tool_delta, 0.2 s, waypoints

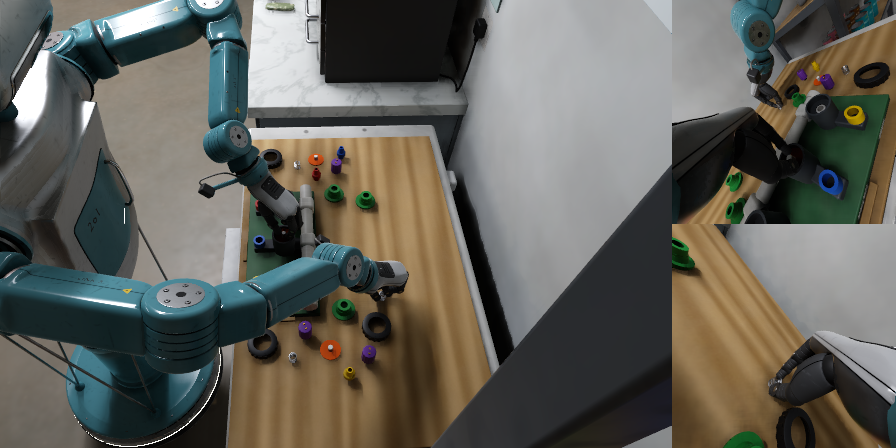R 127 868 472, 4 100 1, 94 -4 33, 2, tips 15 34 125, 16 59 126, 6 44 67. L -81 817 586, 5 100 -3, -89 6 44, 2, tips 15 -34 124, 16 -60 125, 6 -43 74. Base. Camera 900, 3 80 60, 100 -3 0

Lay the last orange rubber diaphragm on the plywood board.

R500500500500500500498t501506498i501494499m500500500 L500500500500500500503t499502501i500499500m500500500 B500500500
